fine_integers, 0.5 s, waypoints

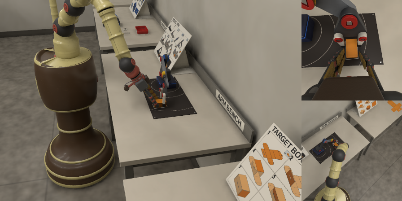R 496 -512 34, 52 -1 -85, 0 -100 1, 52. Base. Camera 188 -1853 901, 18 83 -53, 98 -21 0
49640,-51219,3399,30182,-14,8500,5183,0,0,0

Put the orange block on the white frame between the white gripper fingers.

47709,-51215,5854,30103,173,8314,6287,1,0,1
